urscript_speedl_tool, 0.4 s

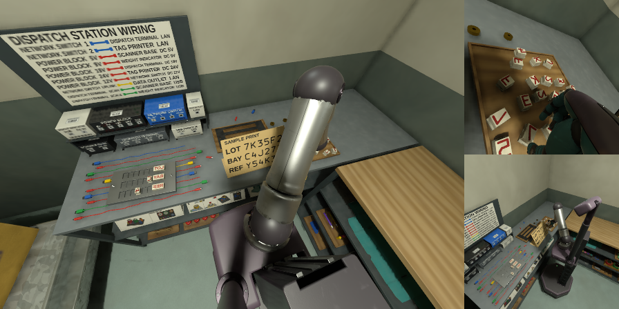R 404 712 510, -1 100 0, 56 1 83, 25, tips 15 19 125, 15 74 125, 7 43 74, -10 40 66, -21 39 60. Base. Camera 772, 0 83 56, 100 0 0

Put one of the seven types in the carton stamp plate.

speedl(in_tool([0.000, -0.001, -0.001, 0.00, 0.00, 0.00]), a=5)
rq_move(190)
set_thumb([0.000, 0.000, 0.000])
set_index([0.000, 0.000, 0.000])
set_middle([0.000, 0.000, 0.000])
set_ring([0.000, 0.000, 0.000])
set_little([0.000, 0.000, 0.000])
set_base([0.000, 0.000, 0.000])
